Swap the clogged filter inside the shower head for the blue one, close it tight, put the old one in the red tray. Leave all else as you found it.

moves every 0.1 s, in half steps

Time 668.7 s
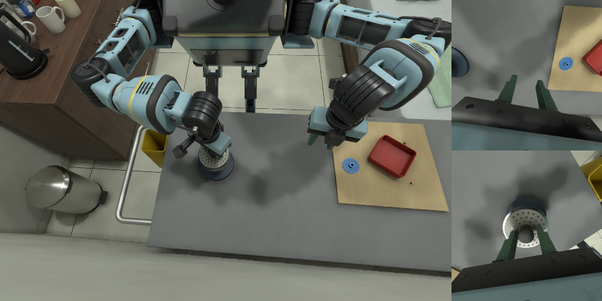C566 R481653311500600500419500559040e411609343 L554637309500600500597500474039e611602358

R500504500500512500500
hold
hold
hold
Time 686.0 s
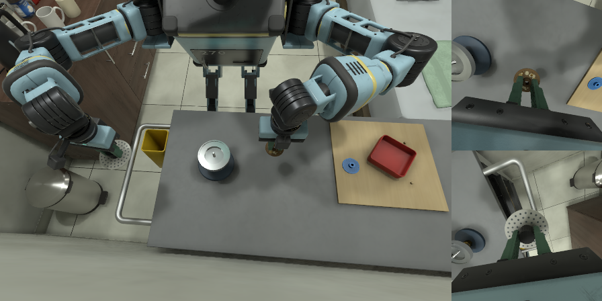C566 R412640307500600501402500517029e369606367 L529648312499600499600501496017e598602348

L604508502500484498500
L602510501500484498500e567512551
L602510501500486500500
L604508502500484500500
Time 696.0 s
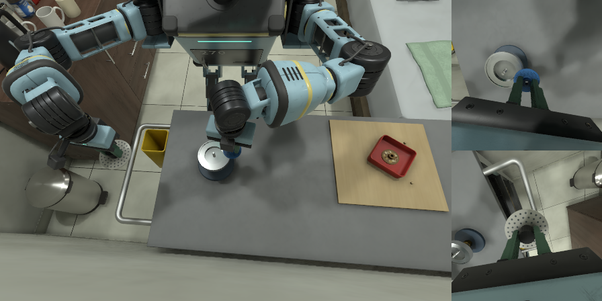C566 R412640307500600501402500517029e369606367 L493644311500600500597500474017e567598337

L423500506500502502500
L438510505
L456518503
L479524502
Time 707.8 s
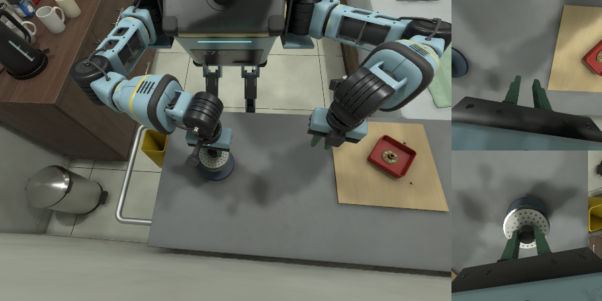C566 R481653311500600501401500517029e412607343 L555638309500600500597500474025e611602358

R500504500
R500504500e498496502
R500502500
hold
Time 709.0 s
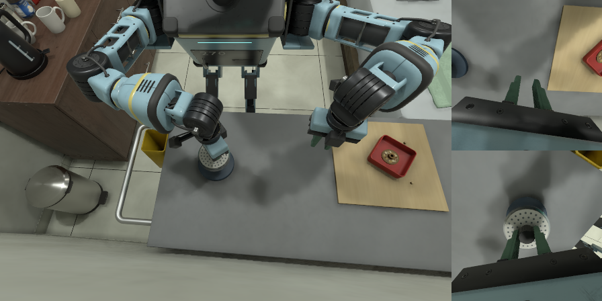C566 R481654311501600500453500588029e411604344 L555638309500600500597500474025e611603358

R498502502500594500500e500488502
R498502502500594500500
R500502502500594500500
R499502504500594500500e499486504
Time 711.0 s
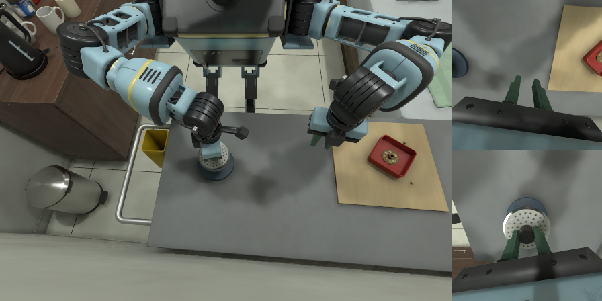C566 R482654311500600500507500400029e415588348 L555638309500600500597500474025e611602358

R504502501500554500500
hold
hold
hold
R504502503500500500515
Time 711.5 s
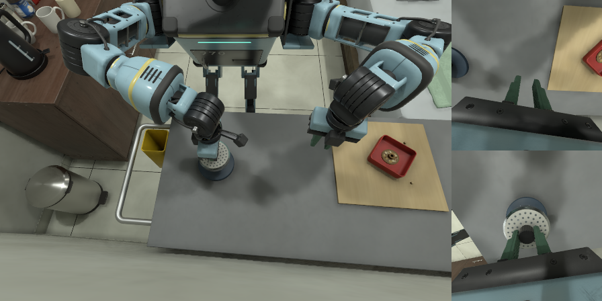C566 R481654311499600500491500400029e416587349 L555638310500600500597500474025e611602358

R504502503500500500513
hold
hold
R498500500500474500500
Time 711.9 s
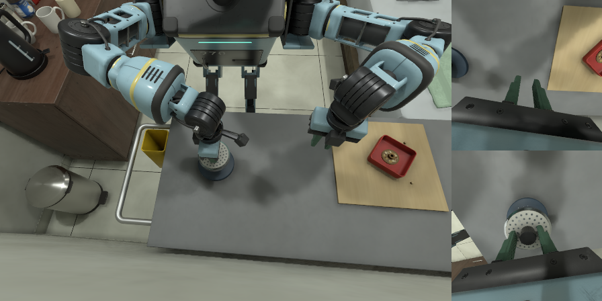C566 R482654311499600500491500400042e416587349 L555638310500600500597500474025e611602358

R498500500500432500500e493512494
R500500500500404500500
R500500498500394500500e493520492
R498502498502392500500
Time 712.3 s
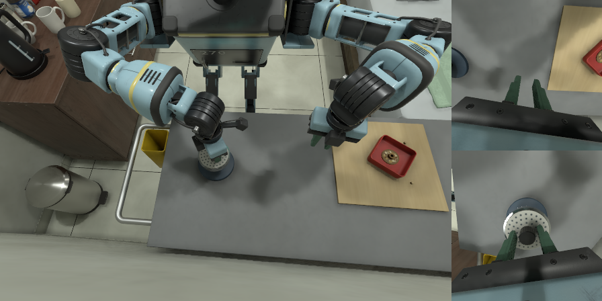C566 R482654311499600500552500414042e414591347 L555638310500600500597500474025e611602358

R500500500502394500500e495520493
R500498500500394500500
R500500500500392500500e495516495
R498502500500394500500
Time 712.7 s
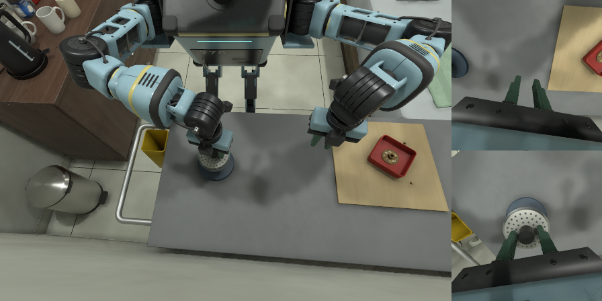C566 R482654311500600500598500478042e413595346 L555638310500600500597500474025e611602358

R500500500500394500500
R500500500500394500500e499516496
R500500500500394500500
R500498500500394500500e498512498
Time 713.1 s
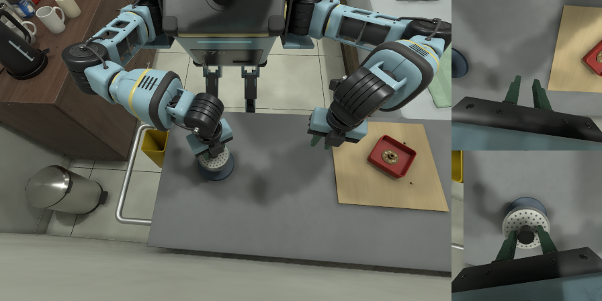C566 R481654311500600500583500556042e412599345 L555638310500600500597500474025e611602358

R500500500500394500500
R500500500500394500500
R500500500500394500500e501512496
R502500500500394500500
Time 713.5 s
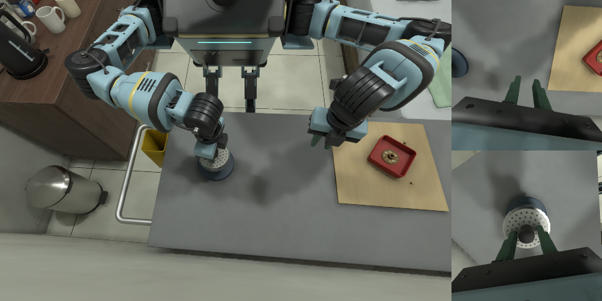C566 R481654311501600500517500599042e412602344 L555638309500600500597500474025e611602358

R502502502500394500500e500508498
R500502500500394500500
R500500498500394500500
R500500500500394500500e500510498
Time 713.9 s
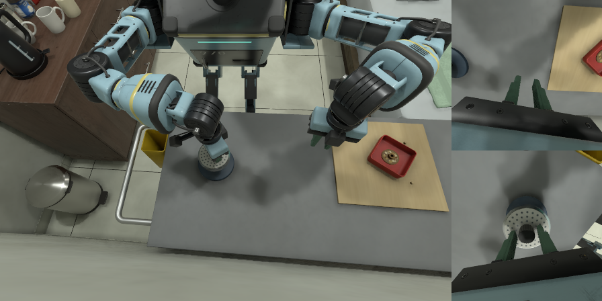C566 R482654311501600501441500581042e412605343 L555638310500600500597500474025e611602358

R498500500498392500500
R498498500498394500500
R500500500500394500500e500508498
R500502502500394500500
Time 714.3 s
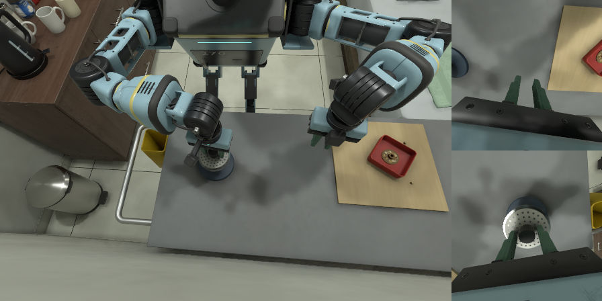C566 R481654311500600500401500513042e412607343 L555638310500600500597500474025e611602358

R500500500500394500500
R500500500500394500494e502506498
R500500500500394500500
R500498500500418500500
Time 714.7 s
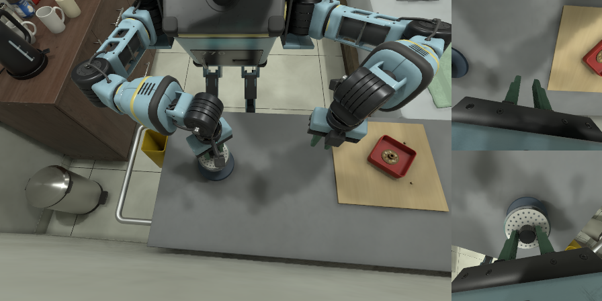C566 R481654311500600501422500437036e412609343 L555638310500600500597500474025e611602358

R500500500500460500500
hold
hold
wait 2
R498500500500500500464
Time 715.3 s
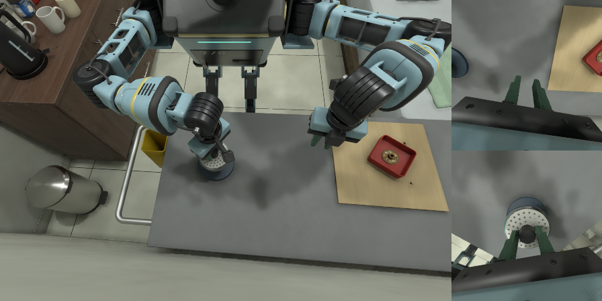C566 R481654311500600501434500425036e412610343 L555638310500600500597500474025e611602358

R496500499
hold
hold
hold
hold
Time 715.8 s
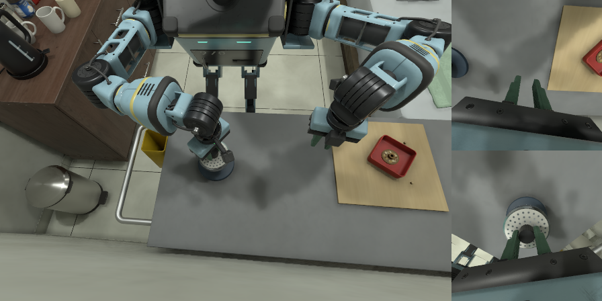C566 R481654311500600500434500425029e411610343 L555638310500600500597500474025e611602358

R498500500500542500500e498492502
R498500500500584500500
R498500500500598500500
R498500500500598500500e497488503
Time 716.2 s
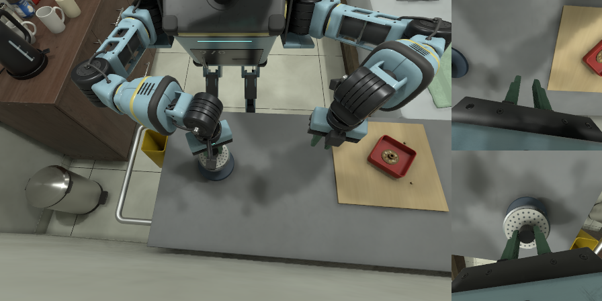C566 R481654311500600500404500473029e411609343 L555638310500600500597500474025e611602358

R498500500500600500500
R498500500500602500500
R498500500500602500500e500490502
R496500499500600500500
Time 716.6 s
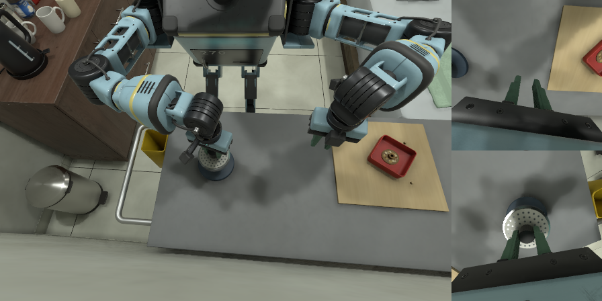C566 R481654311500600500412500547029e411607343 L555638310500600500597500474025e611602358

R496500499500600500500
R496500499500600500500e497488503
R496500501500600500500
R496500501500600500500
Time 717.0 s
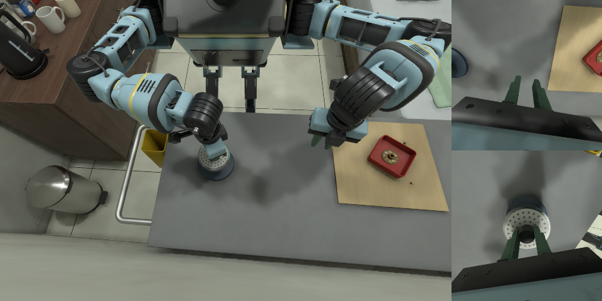C566 R481654311501600500467500594029e411605344 L555638309500600500597500474025e611602358

R496502501500600500500e497486503
R496502501500602500500
R496502501500602500500
R495502503502600500500e501484504
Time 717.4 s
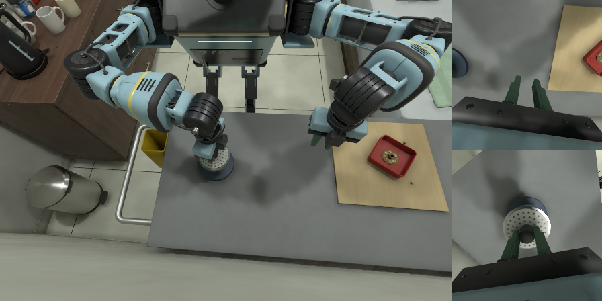C566 R481654311501600499541500591029e411602344 L555638309500600500597500474025e611602358

R495502503502600500500
R495502503502600500500
R497502503502600500500e499486504
R497502503502602500500
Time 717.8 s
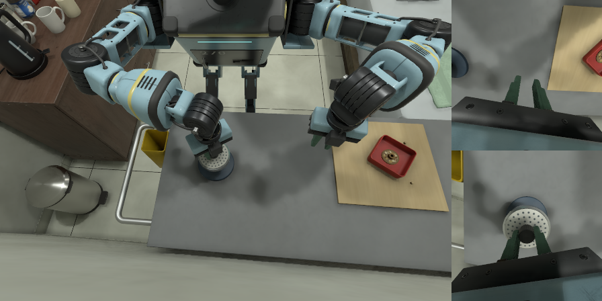C566 R481654311500600499592500538029e412599345 L555638309500600500597500474025e611602358

R497502503502600500500
R497502505502600500500e503482505
R499502506502600500500
R499502504502600500500
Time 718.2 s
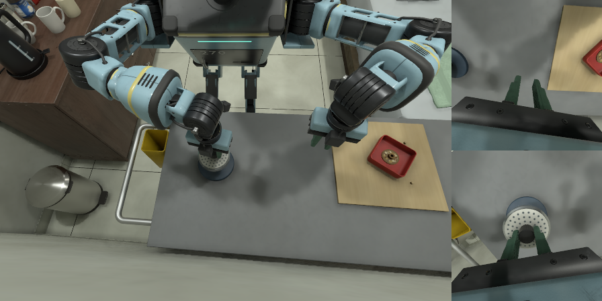C566 R481654311500600499593500464029e412595346 L555638309500600500597500474025e611602358

R499502504500600500500e505482507
R499502504500600500500
R499502504500600500500
R499502504500598498500e505478507
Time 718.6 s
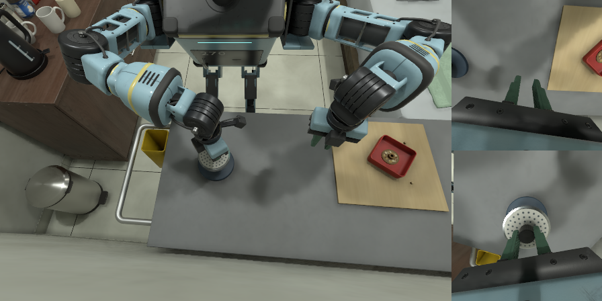C566 R481654311499600500544500410029e413592347 L555638309500600500597500474025e611603358

R499502504500600498500
R499502504500592500500
R500502502500558500500
hold
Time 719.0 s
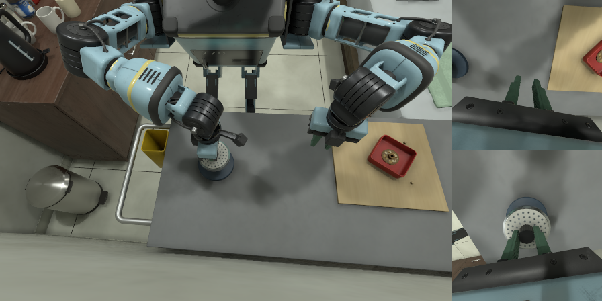C566 R481654311500600500492500400029e414588349 L555638309500600500597500474025e611602358

R500502502500504500500
hold
R500502502500500500515
R500502502500500500513
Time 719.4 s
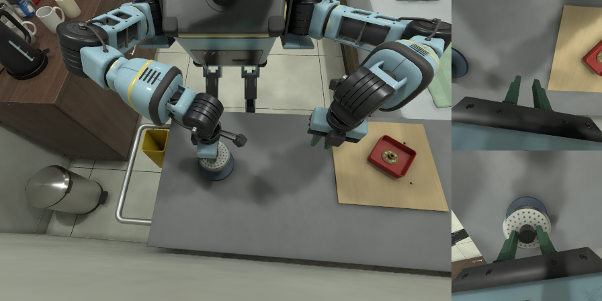C566 R481655311500600500491500400043e414588349 L555638310500600500597500474025e611602358

hold
hold
R500500500500492500500
R500500500500454500500e498504498
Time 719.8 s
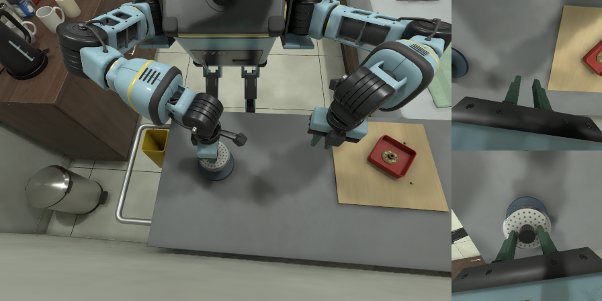C566 R481655311500600500498500400042e414588349 L555638310500600500597500474025e611602358

R500500500500416500500
R502500500500398500500
R500500500500394500500e495520493
R500500500500394500500
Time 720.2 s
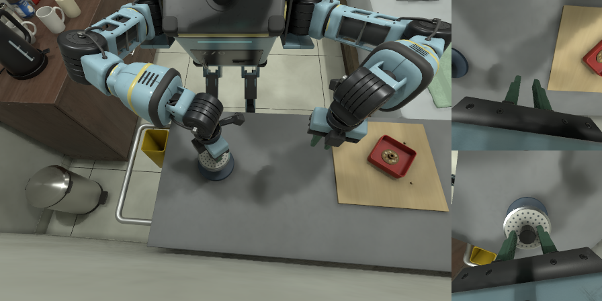C566 R481654311500600500568500427042e413592347 L555638309500600500597500474025e611602358

R500498500500394500500
R500500500500394500500e497516495
R500500500500392500500
R500500500500394500500
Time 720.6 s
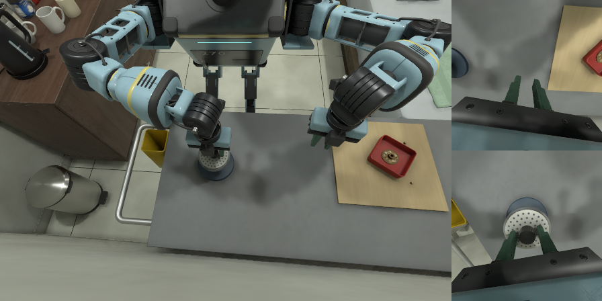C566 R481654311500600500600500499042e412596346 L555638310500600500597500474025e611603358

R500500500500394500500e499514496
R500500500500394502500
R500500500500394502500
R500502500500394500500e499514496
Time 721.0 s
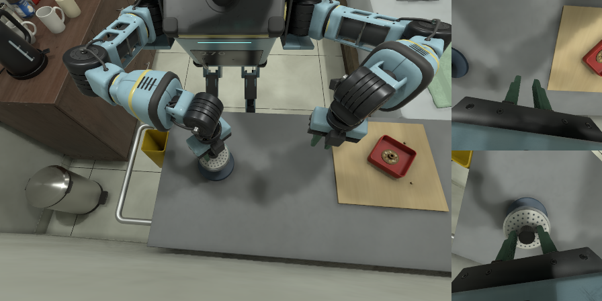C566 R481654311500600500570500571042e412600345 L555638310500600500597500474025e611603358

R500500500500394500500
R500500500500394500500
R500500500500394500500e498510498
R500500500500392500500
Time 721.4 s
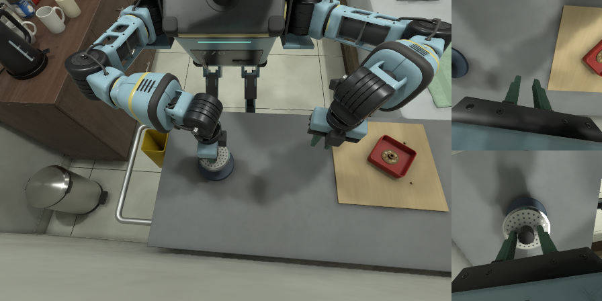C566 R481654311501600500498500600042e411603344 L555638309500600500597500474025e611602358

R500500500500394500500
R500502500500394500500e498512498
R500500500500394500500
R500500500500392500500
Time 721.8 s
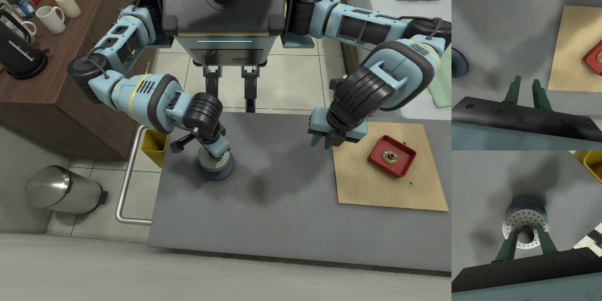C566 R481654311500600501425500567042e411606344 L555638310500600500597500474025e611602358

R500502500500394500500e500510498
R500498500498396500500
R500498500500394500500
R500500500500394500500e500506500
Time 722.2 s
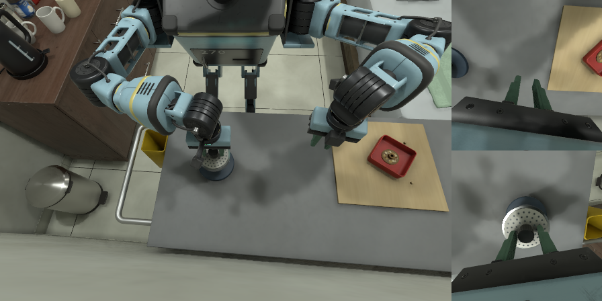C566 R481654311500600501400500492042e411608343 L555638310500600500597500474025e611602358

R502500500500394500494
R500500500500394500500
R500500500500400500500e500506498
R500500500500438500500
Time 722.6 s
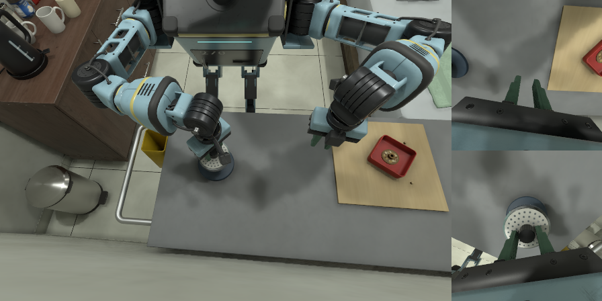C566 R481654311500600501427500431036e412610343 L555638310500600500597500474025e611602358

R500500500500478500500
hold
hold
R500500500500500500464
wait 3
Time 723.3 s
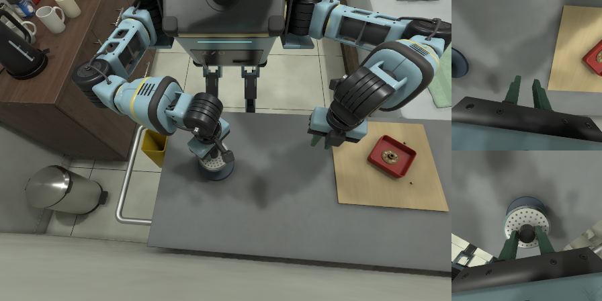C566 R481654311500600501435500424036e412610343 L555638310500600500597500474025e611602358

hold
hold
R500500500
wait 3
R500500500500542500500
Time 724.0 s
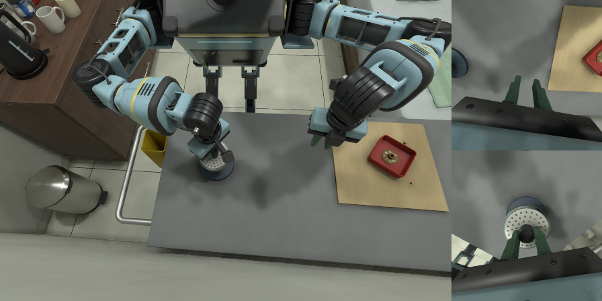C566 R481654311500600500435500424029e412610343 L555638310500600500597500474025e611602358

R500500500500584500500e498492502
R500500500500600500500
R498500500500600500500
R498500500500598500500e497488503
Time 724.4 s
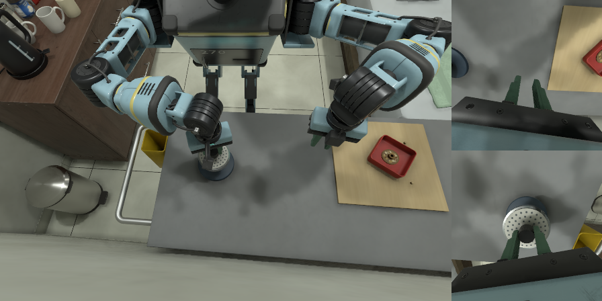C566 R481654311500600501401500483029e411609343 L555638310500600500597500474025e611602358

R498500500500600500500
R498500500500600500500
R498500500500600500500e500490502
R498500500500600500500
